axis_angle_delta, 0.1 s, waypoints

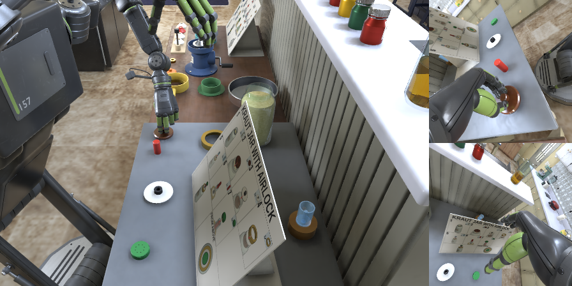R 422 66 1298, 0 0 -100, 100 0 0, 96, tips 15 -12 123, 21 106 124, 4 106 125, -13 107 122, -28 104 102. L 212 339 830, 0 0 -100, -50 87 0, 11, tips 15 -31 124, 24 -58 126, 5 -56 125, -10 -40 61, -21 -40 55. Base. Camera 666 -490 1540, -23 73 -64, 95 31 0

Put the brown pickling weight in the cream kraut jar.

right position: 0.0 0.0 0.0; rotation: 0.76 -0.64 -0.07 0.1
left position: 0.1 0.0 0.8; rotation: 0.43 -0.90 0.05 0.6; gripper: 0.0; thumb: 0.2 -1.6 -0.5; index: -0.2 0.9 -0.3; middle: 0.0 0.6 -0.3; ring: 0.0 0.0 -0.2; little: 0.0 0.0 0.0
